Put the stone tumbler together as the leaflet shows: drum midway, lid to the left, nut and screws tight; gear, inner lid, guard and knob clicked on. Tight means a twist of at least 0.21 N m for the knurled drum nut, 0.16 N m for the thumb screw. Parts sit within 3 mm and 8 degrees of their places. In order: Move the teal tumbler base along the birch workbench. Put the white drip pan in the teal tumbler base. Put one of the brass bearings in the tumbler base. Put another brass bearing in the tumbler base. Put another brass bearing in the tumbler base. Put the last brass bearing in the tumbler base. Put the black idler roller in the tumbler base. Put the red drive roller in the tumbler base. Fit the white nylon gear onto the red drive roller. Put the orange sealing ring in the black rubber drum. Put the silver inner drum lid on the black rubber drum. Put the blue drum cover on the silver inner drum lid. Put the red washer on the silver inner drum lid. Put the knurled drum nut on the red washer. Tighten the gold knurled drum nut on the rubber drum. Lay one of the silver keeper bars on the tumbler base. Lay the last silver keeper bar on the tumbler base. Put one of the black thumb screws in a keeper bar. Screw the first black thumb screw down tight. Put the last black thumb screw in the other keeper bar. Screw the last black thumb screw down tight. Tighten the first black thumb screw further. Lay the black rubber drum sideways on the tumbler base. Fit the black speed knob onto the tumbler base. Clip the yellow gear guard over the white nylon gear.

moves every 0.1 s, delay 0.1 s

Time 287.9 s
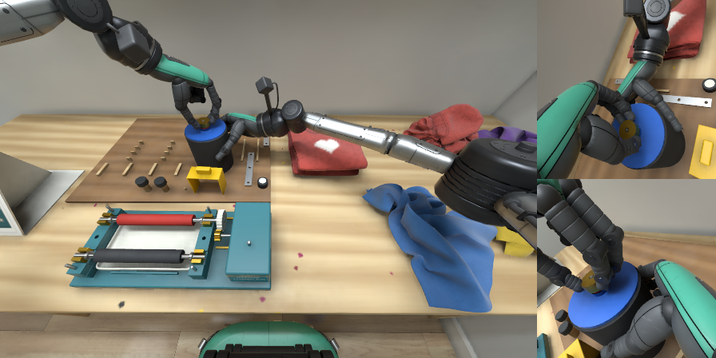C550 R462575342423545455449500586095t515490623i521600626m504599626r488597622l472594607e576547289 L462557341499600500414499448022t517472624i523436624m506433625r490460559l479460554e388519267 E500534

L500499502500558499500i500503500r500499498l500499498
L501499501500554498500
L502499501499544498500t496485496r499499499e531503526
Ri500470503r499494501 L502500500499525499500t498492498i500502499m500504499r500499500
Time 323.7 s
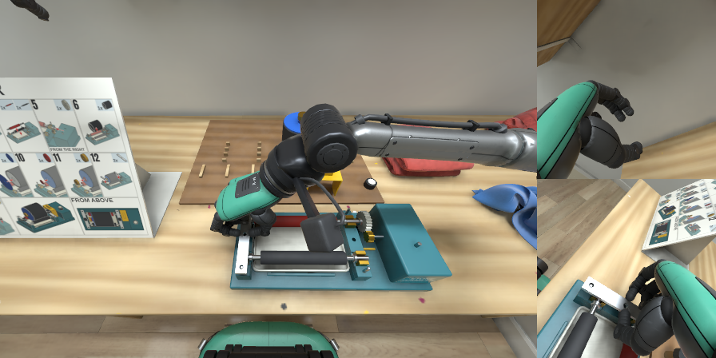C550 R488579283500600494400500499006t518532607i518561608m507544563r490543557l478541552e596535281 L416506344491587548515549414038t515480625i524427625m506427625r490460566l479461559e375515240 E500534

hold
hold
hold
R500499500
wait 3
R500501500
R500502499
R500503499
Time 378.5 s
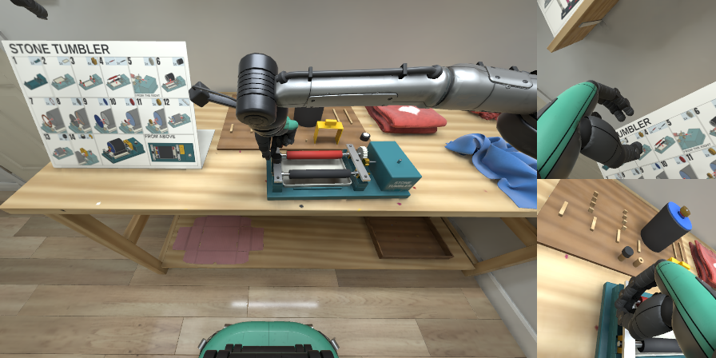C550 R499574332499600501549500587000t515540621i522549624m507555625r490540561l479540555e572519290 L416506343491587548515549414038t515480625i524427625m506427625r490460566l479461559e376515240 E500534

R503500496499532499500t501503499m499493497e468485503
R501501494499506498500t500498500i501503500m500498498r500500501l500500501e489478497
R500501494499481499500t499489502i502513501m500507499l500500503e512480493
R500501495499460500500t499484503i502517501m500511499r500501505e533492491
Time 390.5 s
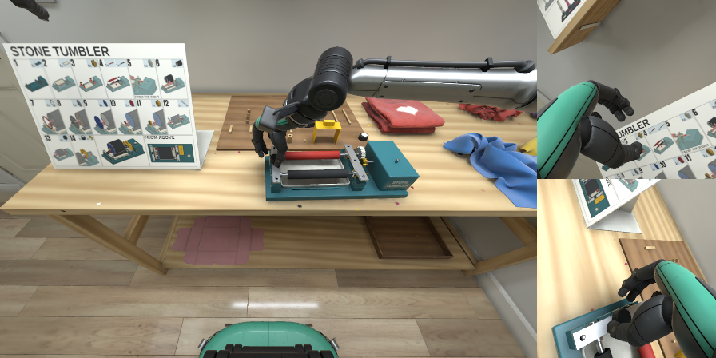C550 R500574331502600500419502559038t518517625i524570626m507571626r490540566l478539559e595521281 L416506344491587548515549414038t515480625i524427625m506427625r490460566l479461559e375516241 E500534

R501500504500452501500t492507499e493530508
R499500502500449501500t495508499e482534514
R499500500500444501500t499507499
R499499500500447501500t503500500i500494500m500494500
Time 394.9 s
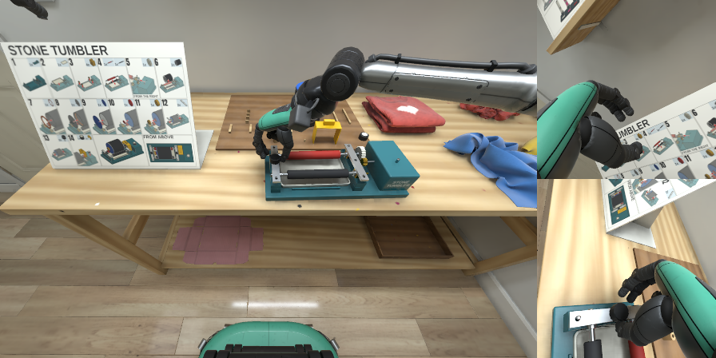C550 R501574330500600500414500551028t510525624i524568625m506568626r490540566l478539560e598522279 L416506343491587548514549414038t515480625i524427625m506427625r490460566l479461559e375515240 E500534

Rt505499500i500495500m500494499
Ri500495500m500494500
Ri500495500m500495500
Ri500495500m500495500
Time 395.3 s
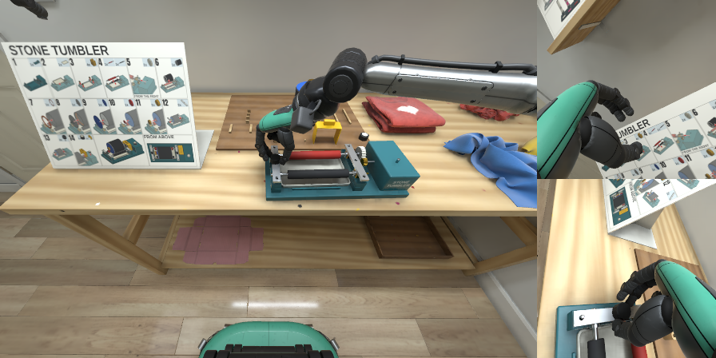C550 R501574329500600500414500550023t514523624i524562625m506561626r490540566l478539560e598522279 L416506343491587548515549414038t515480625i524427625m506427625r490460566l479461559e375515240 E500534

Rt501501500i500495500m500494500
Ri500495500m500497500
R500500499500509500500i500494500m500500499
R501501499500526500500t501506499i499498499m500496498
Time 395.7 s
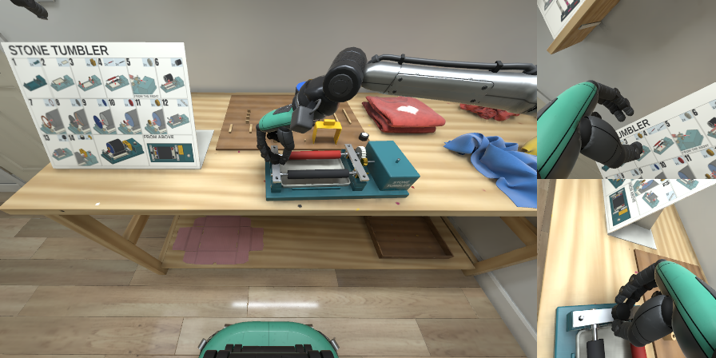C550 R501574330500600500414500551020t514522625i524557626m506557626r490540566l478539560e598521279 L416506344491587548515549414038t515480625i524427625m506427625r490460566l479461559e375515240 E500534

R501501499500540500500t502516497i498495498m500492497r500501498l500500498
R500501499500545500500t503524493i497491495m499487494r500500497l501500497
R500501499500546500500t503525492i498488495m499485493r500500497e480485510
R500501499500546500500t504524493i498488495r500500497l501501497
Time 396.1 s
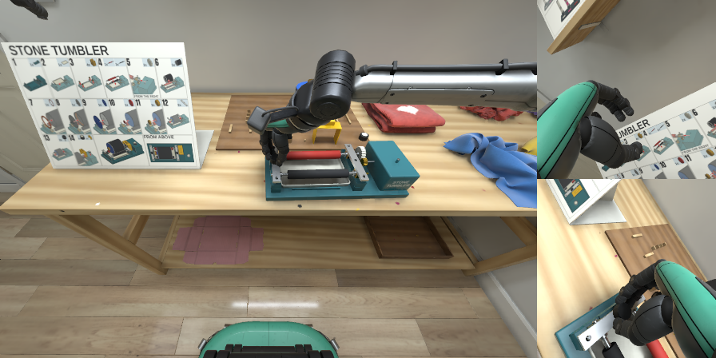C550 R502574330500600500459499591016t513526624i524556625m507558626r490540563l479539557e594516280 L416506344491587548515549414038t515480625i524427625m506427625r490460566l479461559e375515240 E500534

R499500499500537500500m499486494r500500497
R499500498500520500500r500500497l500500498
Rt506524493i497490496r500500497l500500498
hold
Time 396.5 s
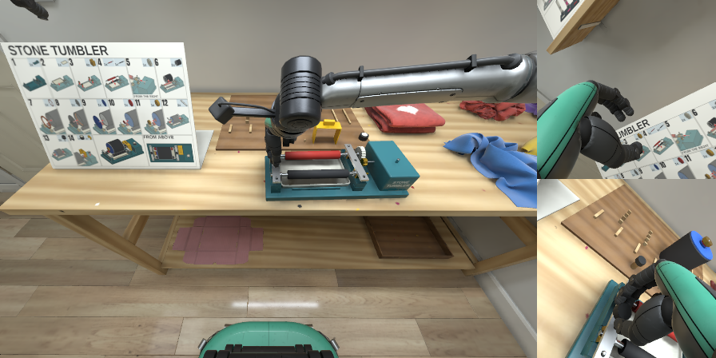C550 R502574330500600501491499600016t512526624i524555625m508558626r490540560l479540555e588514283 L416506344491587548515549414038t515480625i524427625m506427625r490460566l479461559e375515240 E500534

Rm498485493r500501497l500501498
R498501498
R498501498499514500500
R498501498499535500500t506524492i498489495r499501499l500501499e470493512
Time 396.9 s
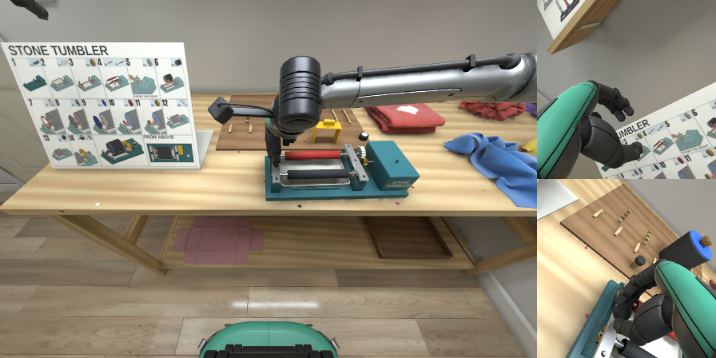C550 R502574330500600501493499600016t513526624i523556625m507558626r491541557l479541552e587514283 L416506344491587548515549414038t515480625i524427625m506427625r490460566l479461559e375515240 E500534

R498501498499550501500
R497501498499555500500
R497501498499543500500r500501499l500500499e461501511
R496500498500522500500
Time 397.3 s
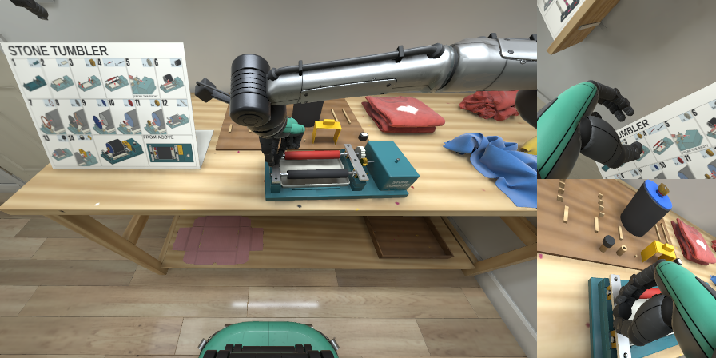C550 R502574330500600500560500580016t513526624i523556625m507559626r490542556l478542551e570513290 L416506344491587548515549414038t515480625i524427625m506427625r490460566l479461559e375515240 E500534

hold
hold
hold
R496500498499496501500t505516496i498491497m498489495
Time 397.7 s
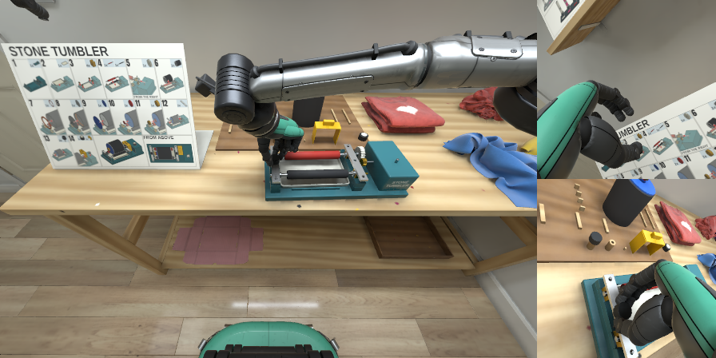C550 R502574330501600501565499576016t513527624i524556625m507559626r490542556l478542551e568512290 L416506344491587548514549414038t515480625i524427625m506427625r490460566l479461559e375515240 E500534

R496500498499489501500t501505499i500497499m499497499
R496501498500472500500t500499500i500501500m501500500
R496501499500455500500t500498500m501501500
R497501499500445501500t500498500i500501500m501501500e547503484
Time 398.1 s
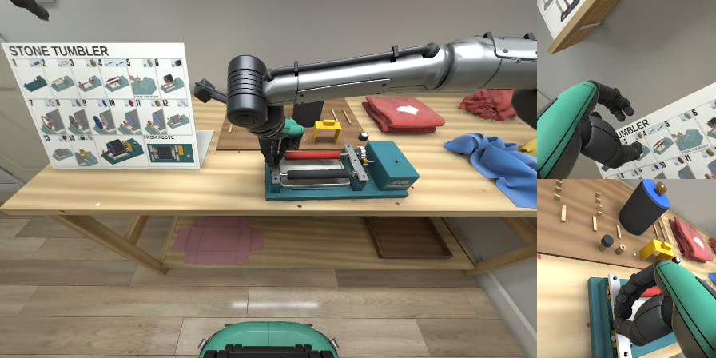C550 R502574330501600501544499590019t513525624i524558626m507561627r490542556l478542551e572512289 L416506344491587548515549414038t515480625i524427625m506427625r490460566l479461559e375516240 E500534

R496501499499442501500t500498500i500502500m501502500
R494501498500441501500t500495500i500508500m501508500r500499502l500499501
R493501498500442501500t501496500i500511499m501513499r500499504l500499504e534513483
R498500499500446501500t501499500i500511499m500511499r500497504l500499503e527511485
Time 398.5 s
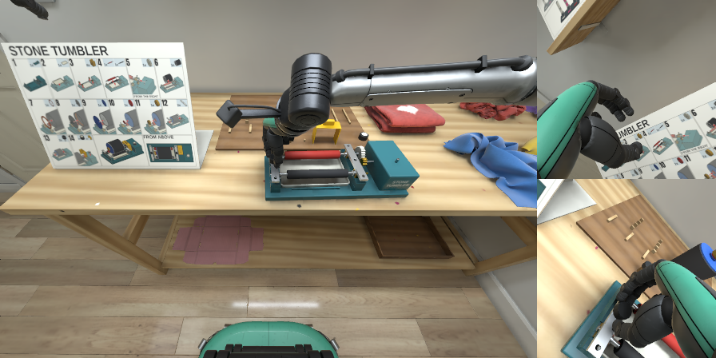C550 R501574329501600500458500591030t514521624i524566625m507566625r490542558l478541552e593516281 L416506344491587548515549414038t515480625i524427625m506427625r490460566l479461559e375515240 E500534

R501500500500450501500i500504500m499508500r500499506l501499505
R502500501501452501500t501502500i500502500r500499507l501499506
R501499501501453501500t501509499i499496500m499496500r500501504l501499504
R499499501500452501500t500501500i500501500m500501500r500500502e493530509
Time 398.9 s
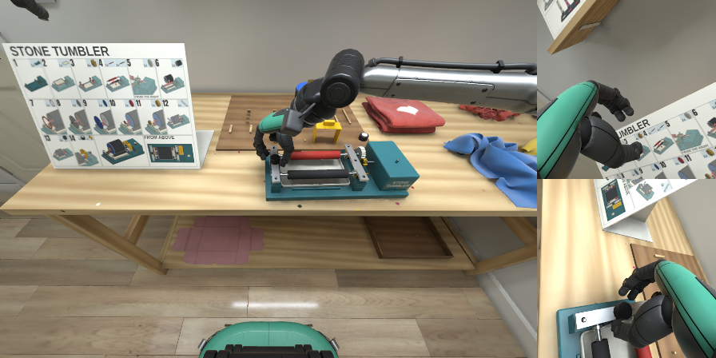C550 R501575329501600500414501551035t515522624i524571625m506573625r490540565l479539558e597520279 L416506344491587548514549414038t515480625i524427625m506427625r490460566l479461559e375516240 E500534

R499499501500448501500i500501500m500499500r500500501l500500501
R500499501500451501500t500508498i500498499m500497499r500500499l500500499
R499499500500469501500t501518496i499492499m500492498r500500497l500500497
Rt502523494i499489498m500490497l501500497
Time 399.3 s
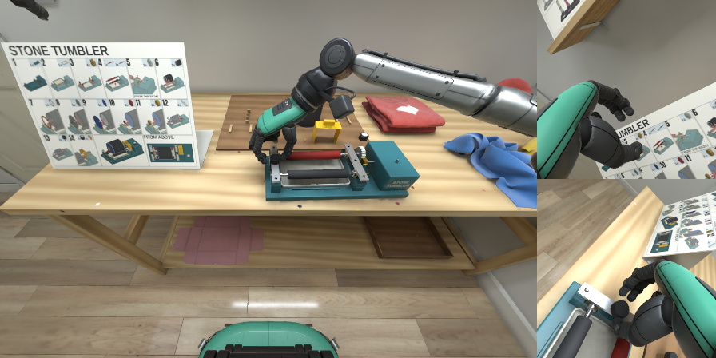C550 R502574329500600501401500485026t516527623i523567624m506568624r490540564l478539558e591531284 L416506344491587548515549414038t515480625i524427625m506427625r490460566l479461559e375515240 E500534

R499499499t501519495i499493499m500494498r500500497l501501497
Rt501516496m500497500r500500497
Rt502519494i499492498m500496500l500501498
R497499499500505500500r500500497l500500498
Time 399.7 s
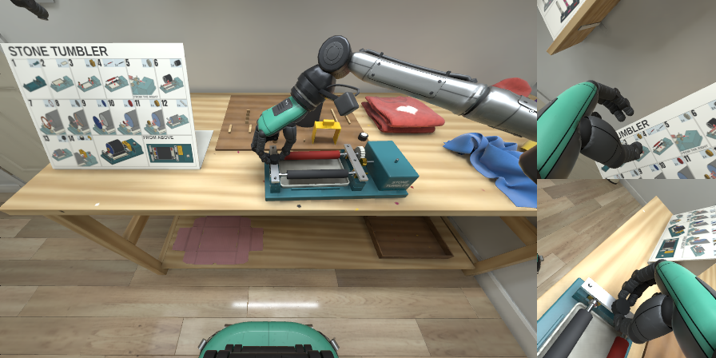C550 R502574330500600500401500483017t515530624i523564624m506561623r490540561l479540555e590532284 L416506344491587548514549414038t515480625i524427625m506427625r490460566l479461559e375515240 E500534

R497500499500522500500t503522493i500491498m500495499l500500498
R497500499500538500500t503523492r500501497l500501498e520486487
R497499499500547501500l500501498
R497500499500548501500t505523492
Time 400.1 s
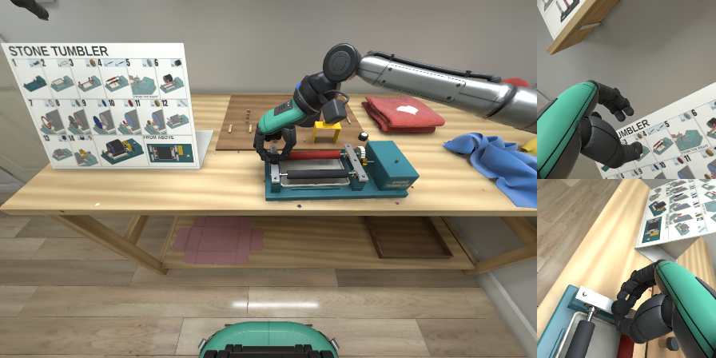C550 R502574330501600501402501518016t513530624i524562624m506560623r490541558l479541552e595529282 L416506344491587548514549414038t515480625i524427625m506427625r490460566l479461559e375515240 E500534

R496500499500548501500r499501499l500501499
R496500499500542502500t507523492e499482498
R495499500500526502500r500501499
Rt509523492i498493498r500502499
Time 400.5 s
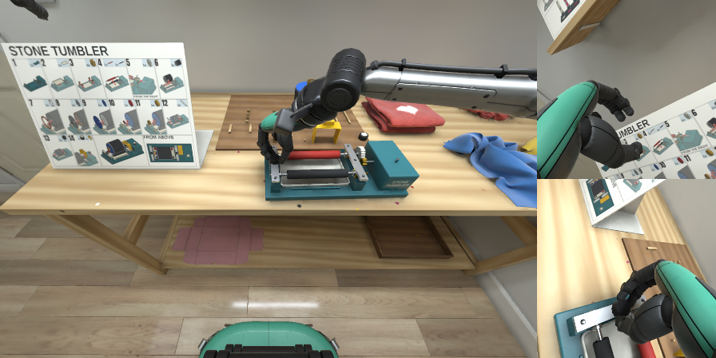C550 R502574330500600500431500572016t512530624i524561624m506560623r490542556l478542551e598520278 L416506343491587548514549414038t515480625i524427625m506427625r490460566l479461559e375515240 E500534

hold
hold
R495500499501512500500t509524492
R495500499500524500500
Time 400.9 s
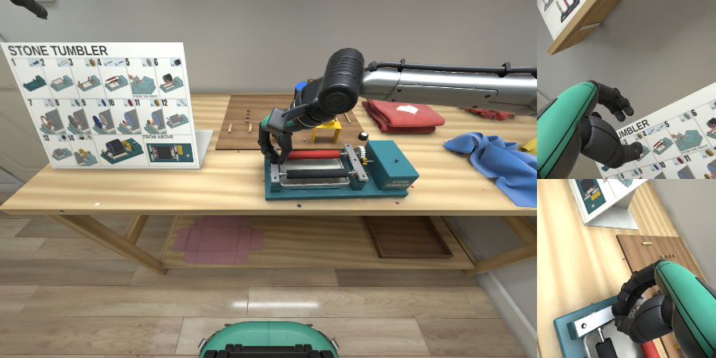C550 R502574330500600500433500574016t513530624i523562624m506560623r490543556l478542551e598520279 L416506343491587548514549414038t515480625i524427625m506427625r490460566l479461559e375515240 E500534

R495500500500530501500t509524491
R495500500500528501500t510524491
R495500500501519501500e488492506
Re493494503
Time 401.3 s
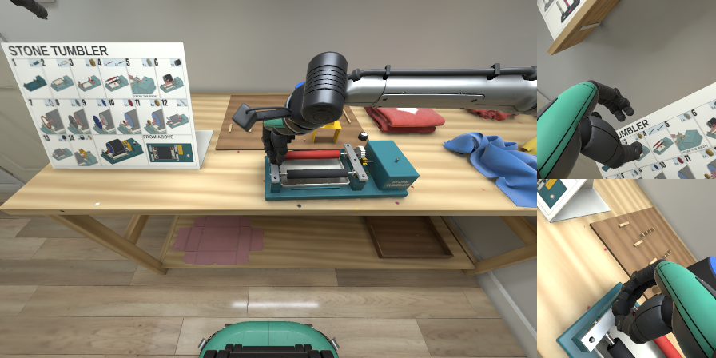C550 R502574329500600500467500594016t513530624i523562625m506560623r490543556l478542551e593518281 L416506344491587548514549414038t515480625i524427625m506427625r490460566l479461559e375515240 E500534

hold
hold
hold
R494500501500522500500t511524491i499492497
R495500501500543500500
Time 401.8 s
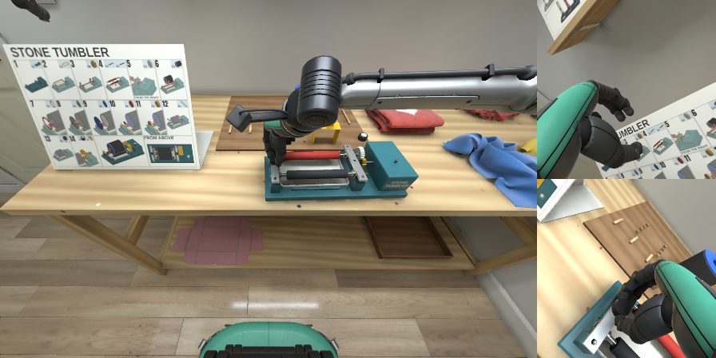C550 R502574330500600500470500595016t513530624i523562625m506560623r490543556l478542551e591517283 L416506344491587548514549414038t515480625i524427625m506427625r490460566l479461559e374516240 E500534

R494500501500555501500e452493521
R494500501501553501500t504523492e452493518
R494500502501535500500
R495500502501515500500
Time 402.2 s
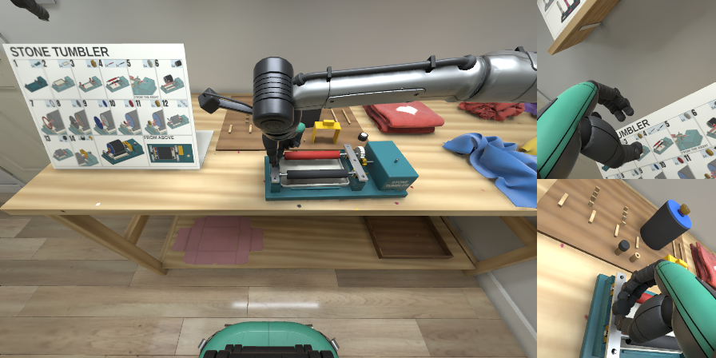C550 R502574329500600500539500592016t511531623i523563624m506561623r490543556l478542551e575514289 L416506344491587548514549414038t515480625i524427625m506427625r490460566l479461559e375516241 E500534

hold
hold
Rt509521493m499494497
R496500503500511501500
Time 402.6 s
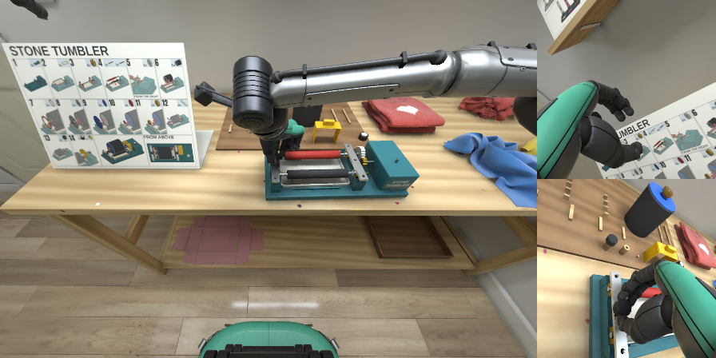C550 R502574329501600500544500590016t510531623i523562624m506562623r490543556l478542551e574514289 L416506344491587548514549414038t515480625i524427625m506427625r490460566l479461559e375515240 E500534

R496500503500531501500e472497506
R496500502501536501500e466491505
R496499502501522500500
hold
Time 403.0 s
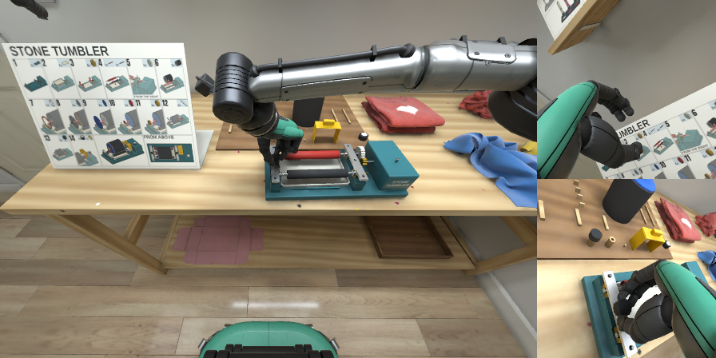C550 R502574329500600500572500569016t510532623i523563624m505562623r490543556l478542551e565512291 L416506343491587548515549414038t515480625i524427625m506427625r490460566l479461559e375516241 E500534

Rt510520493
hold
R497500503t508515495i499493498m500495498
Rt502505499i500497500m500498500e498496499
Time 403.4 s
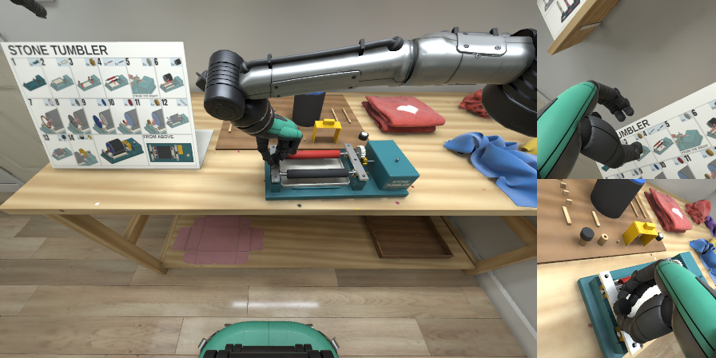C550 R502574329501600499574500568016t511532623i523563624m505562623r490543556l478542551e565512291 L416505343491587548514549414038t515480625i524427625m506427625r490460566l479461559e375515240 E500534

R497501503t499500500i500501500m500501500
Rt500499500i500501500
Rt501499500i500502500m500502500
Rt502498500i500503500m500502500
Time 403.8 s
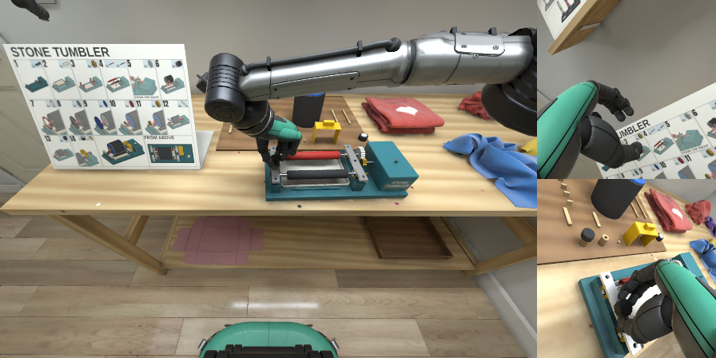C550 R502575329501600500574500568019t509530623i523564625m505564623r490543556l478542551e564512291 L416506344491587548514549414038t515480625i524427625m506427625r490460566l479461559e375516241 E500534

R499500502t501496500i500505500m500503500
R499496501i500505500m500503500e498492498
R500490501t500498500i500505501e498486496
R500479501t501498500i500501500r500499502l500499501
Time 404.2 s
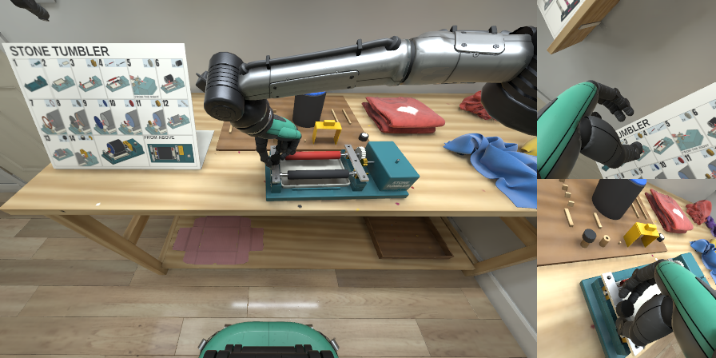C550 R501573329500600500574500568027t510526623i523569625m505568624r490543556l478542551e564509289 L416506343491587548515549414038t515480625i524427625m506427625r490460566l479461559e375515240 E500534

R500471503500497500500t503496501m501501501r500497503l501498505
R501477510500491500500t504496501i501500500m501502501r500499505l500499503
R502487517500486500500i501501501m501502501r500499503l501499505
R502496522500483500500r500500502l500499504
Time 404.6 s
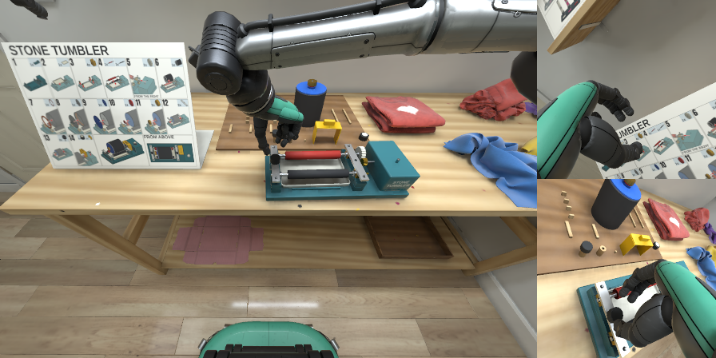C550 R501565331500600500570500571032t513523624i523570625m506570624r490541559l478540554e565505288 L416506344491587548515549414038t515480625i524427625m506427625r490460566l479461559e375515240 E500534

R501498524501481500500t501500500r500500502
R502500524501480500500r500500502l500499502e513502498
R502499524501480501500r500500502l501500501e513502498
R502499524500480501500r500500502l501500501e512503498
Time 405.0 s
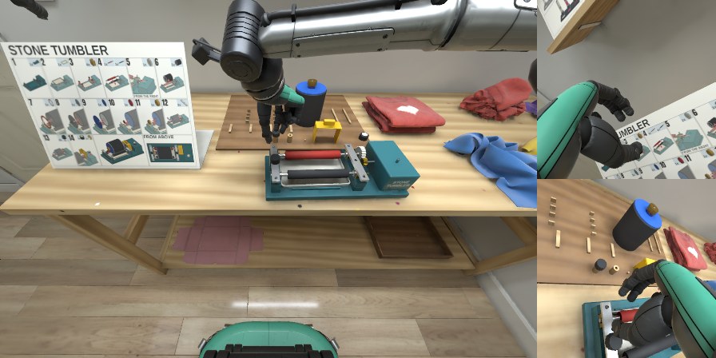C550 R502564341501600500550500587033t514523624i524571626m506571625r490541562l478539558e570506288 L416506344491587548515549414038t515480625i524427625m506427625r490460566l479461559e375515240 E500534

R502500524500480500500r500500502
R502500524501480500500r500500502
R501499524501480501500
R502500524501480501500
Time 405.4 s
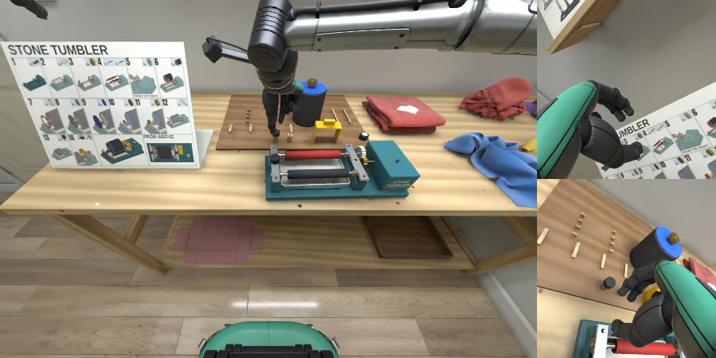C550 R503564350501600500523500597033t514523624i524571626m506571625r490541565l479539559e574508287 L416506343491587548515549414038t515480625i524427625m506427625r490460566l479461559e375515240 E500534

R502500524501480500500
R502501524500480500500
R501503524500480501500e502509502
R501510522501483501500r500499501
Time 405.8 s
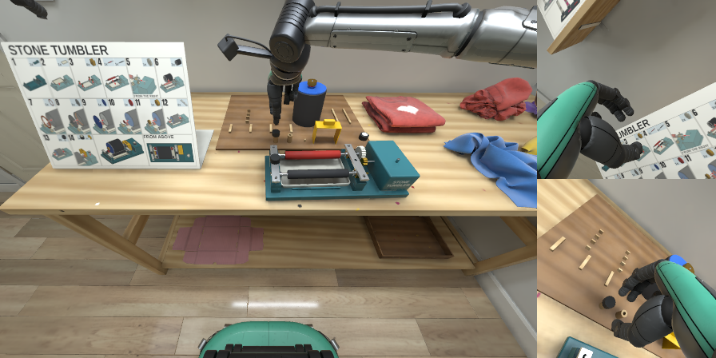C550 R503564362501600500492500600033t514523624i524571626m506571625r490541565l479539559e577513288 L416506343491587548515549414038t515480625i524427625m506427625r490460566l479461559e375515240 E500534

R501516518501486500500
R500519510500491500500
R500515504
R500509501
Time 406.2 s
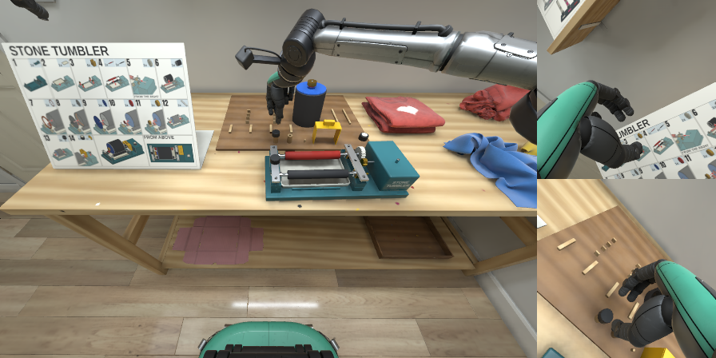C550 R503570368500600500475501597033t514523624i524571626m506571625r490540566l479539559e576518289 L416506344491587548515549414038t515480625i524427625m506427625r490460566l479461559e375515240 E500534

hold
hold
R500500499
hold
R501502499500499500500
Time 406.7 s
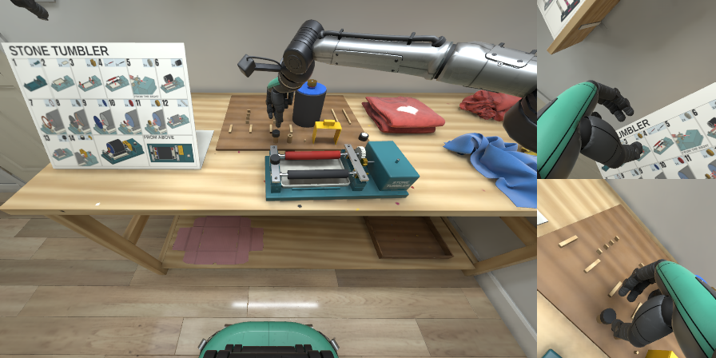C550 R504572368500600500475500597033t514523624i524571626m506571625r490540566l479539559e576518289 L416506344491587548515549414038t515480625i524427625m506427625r490460566l479461559e375515240 E500534

R501507499
R500513499500499500500
R500518499500499500500
R500519499
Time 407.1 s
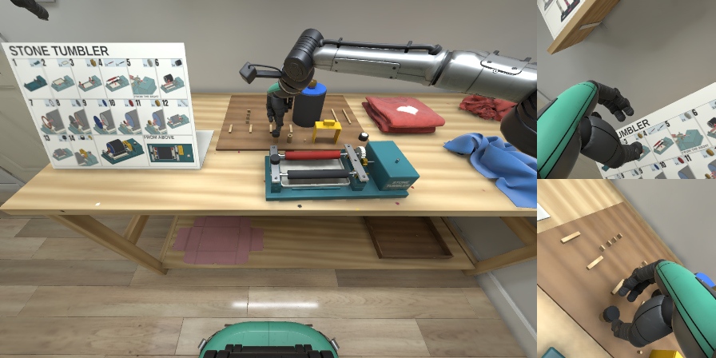C550 R504577368500600500473500596033t514523624i524571626m506571625r490540566l479539559e577521289 L416506344491587548515549414038t515480625i524427625m506427625r490460566l479461559e375515240 E500534

R501518499
R500514500e499503501
R500509500
R500505500t501504500i500494500m500496500
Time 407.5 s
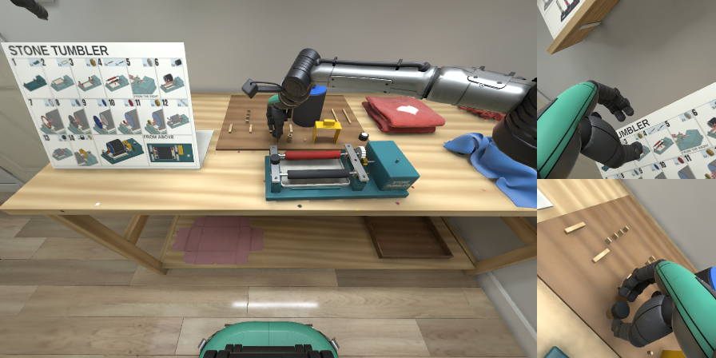C550 R504582367500600500473500596033t514523624i524571626m506571625r490540566l479539559e577522290 L416506343491587548515549414038t515480625i524427625m506427625r490460566l479461559e375515240 E500534

hold
Rt500504500i500494499m500496500
R500500500t500504500i500494499m500496500
Rt500499500i500495500m500496500
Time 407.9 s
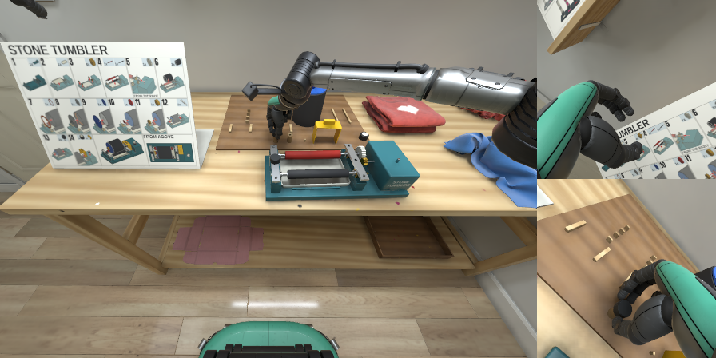C550 R504583367500600500473500596023t515526624i524563625m506566625r490540566l479539559e577523290 L416506343491587548515549414038t515480625i524427625m506427625r490460566l479461559e375515240 E500534

Rm500496500
Ri500501500m500496500
R500500499m500496500
R500499499m500496500
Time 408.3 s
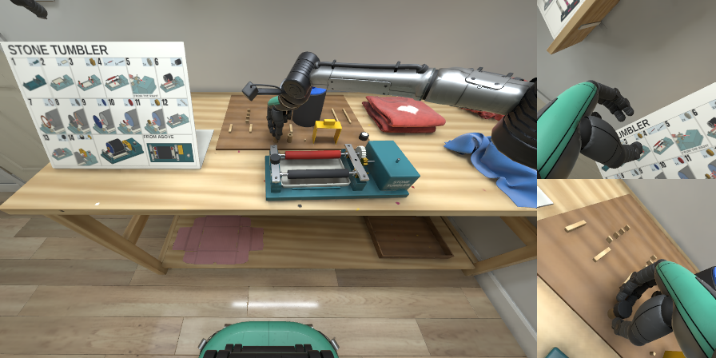C550 R504583367500600500473500596022t515525624i524562625m506561625r490540566l479539559e577523290 L416506343491587548515549414038t515480625i524427625m506427625r490460566l479461559e375515240 E500534

R500497499t500502500i500499500m501500500
R500494500t500507499i499497500m500499499r500501499l500500499
R500490500r500500497l500500497
R500485500i500497499m500497499
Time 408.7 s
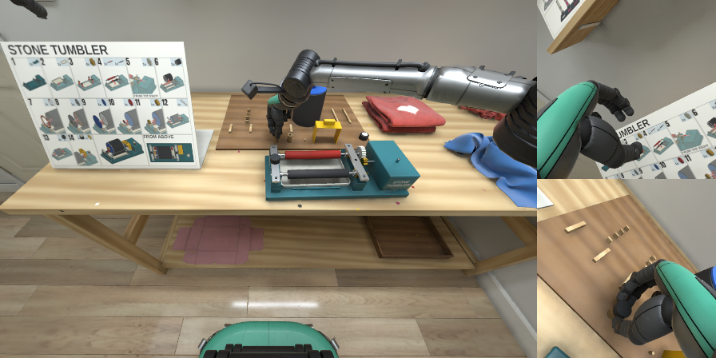C550 R504581367500600500473500596019t515527624i523561626m506561625r490540565l479539558e577522290 L416506343491587548515549414038t515480625i524427625m506427625r490460566l479461559e375515240 E500534

R500479500t500506499m500496499r500500497l501500497
R500478499t500507499i500496499r500500497
R500481499t501508498m500495498r500500497l501501498
R500487500t501509498i499496499r500500497l500501498
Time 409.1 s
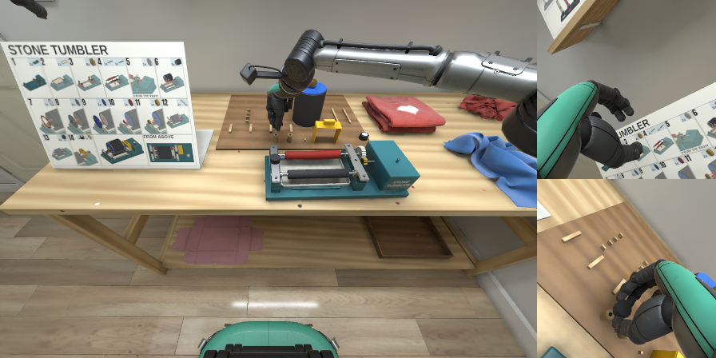C550 R504574367500600500473500596019t515527624i524561625m506560625r490540562l479539555e577520289 L416506343491587548515549414038t515480625i524427625m506427625r490460566l479461559e375515240 E500534

Ri499495499m499494498r500500497l500500498
Rt500509498l500500498
Rr500501498l500501498
Rt500510498m500495498
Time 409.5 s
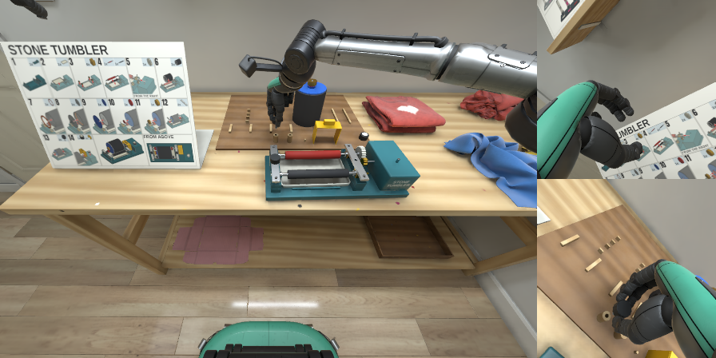C550 R504572368500600500473500596018t515527624i524560626m506559625r490540558l479540552e577519289 L416506343491587548515549414038t515480625i524427625m506427625r490460566l479461559e375515240 E500534

R501499498500499500500l500501499
R506495495500496500500r499501499l500501499
R513490491500492500500t500511497i499495498e518495492
R521484485500488501500r500501499e528493487
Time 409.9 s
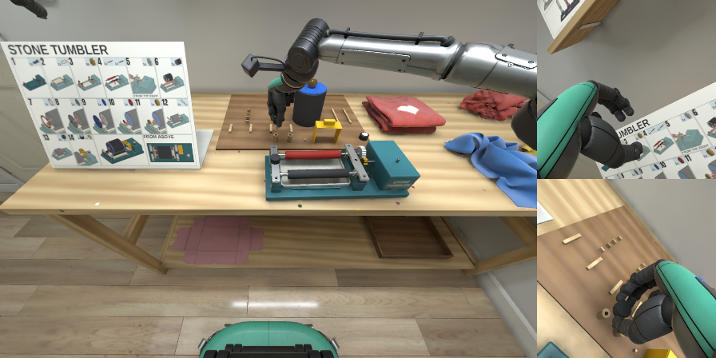C550 R505571366500600500470500595018t515527624i524560626m506559625r490541557l478542551e578519289 L416506343491587548515549414038t515480625i524427625m506427625r490460566l479461559e375515240 E500534

R527480479499484501500r500501499
R530480477499482501500t501512497m500494497
R531482477499481501500r500501499
R530488477499481501500
